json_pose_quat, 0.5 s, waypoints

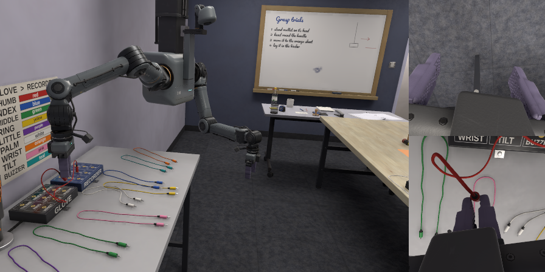R 49 -814 976, 0 0 -100, -53 85 0, 10. L 489 49 746, 0 0 -100, 0 -100 0, 94. Base. Camera 880 -1548 1436, -38 88 -29, 91 41 5
{"right": {"position": [0.049, -0.814, 0.976], "rotation": [0.003, -0.273, 0.962, 0.000], "gripper": 0.010}, "left": {"position": [0.489, 0.049, 0.746], "rotation": [0.000, 1.000, 0.000, 0.000], "gripper": 0.094}, "base": [0.000, 0.000, 0.000]}

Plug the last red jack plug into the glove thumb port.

{"right": {"position": [-0.060, -0.855, 0.959], "rotation": [-0.186, -0.272, 0.943, -0.053], "gripper": 0.000}}
